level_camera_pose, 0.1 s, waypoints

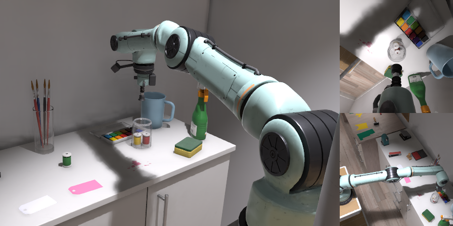R -62 453 1312, 0 100 0, -24 0 97, 40. Camera 627, 3 35 94, 100 -7 0
R484613578500600500476500597040

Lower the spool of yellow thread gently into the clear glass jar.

R485603578500600500476500597040
